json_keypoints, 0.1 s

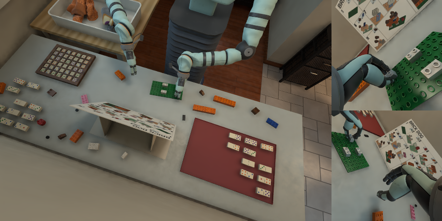R 428 -231 852, 0 0 -100, 86 50 0, 29, tips 13 19 104, 18 60 105, 4 60 105. L 428 31 763, 3 -1 -100, -97 -23 -3, 10, tips 12 -28 104, 17 -51 105, 3 -52 105. Base. Camera 900 81 1597, -38 -8 -92, -35 93 6
{"right": {"points": [428.2, -231.3, 972.4, 407.3, -243.6, 852.4, 449.2, -219.2, 852.4], "thumb": [12.8, 18.7, 104.3], "index": [17.7, 59.7, 105.4], "middle": [3.6, 59.9, 105.1]}, "left": {"points": [424.4, 31.6, 883.4, 413.5, 27.5, 763.0, 443.1, 34.5, 763.9], "thumb": [11.9, -28.3, 104.2], "index": [17.3, -50.8, 105.0], "middle": [3.4, -52.0, 104.7]}, "base": [0.0, 0.0, 0.000]}

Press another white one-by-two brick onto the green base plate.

{"right": {"points": [428.1, -231.2, 972.4, 407.1, -243.8, 852.4, 449.3, -219.2, 852.4], "thumb": [12.9, 17.9, 104.2], "index": [17.6, 60.4, 105.4], "middle": [3.5, 60.3, 105.1]}, "left": {"points": [424.5, 31.6, 880.0, 418.6, 28.7, 759.7, 438.0, 33.3, 760.3], "thumb": [14.0, -43.9, 98.7], "index": [16.9, -40.3, 101.1], "middle": [3.6, -47.4, 103.0]}, "base": [0.0, -0.1, 0.000]}
